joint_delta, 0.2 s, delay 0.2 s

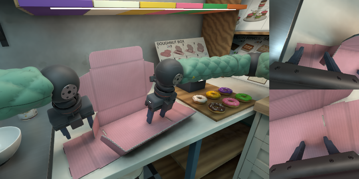R joints 78 39 -82 129 -113 95 -95, 613 -55 17, 27 1 -96, 4 -100 0, 60. L joints 102 60 -106 128 74 -69 73, 669 226 50, 35 -11 -93, 0 -99 12, 66. Torso joints 571. Base. Camera 245 259 354, 79 -47 -40, -53 -85 -4

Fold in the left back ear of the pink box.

R491499492496491495501501 L512426497504488432585501 T499 B500500500
